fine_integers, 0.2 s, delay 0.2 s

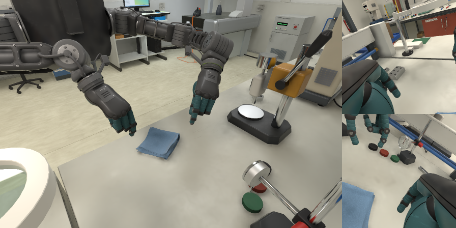R 586 -52 120, -2 11 -99, 97 23 1, 25, tips 15 19 124, 15 75 125, 6 43 74, -10 41 66. L 685 120 145, -6 -32 -95, -73 67 -18, 30, tips 15 -16 124, 15 -78 126, 6 -43 74, -10 -40 66. Camera 985 -206 450, -64 52 -57, 63 78 0
58575,-5234,11999,-18941,-24011,-1092,2543,1502,1879,12433,1532,7512,12516,602,4333,7419,-1014,4054,6579,68475,12001,14453,11441,-26932,4061,2952,1462,-1588,12420,1491,-7768,12560,649,-4312,7365,-968,-4042,6570

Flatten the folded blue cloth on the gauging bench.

done
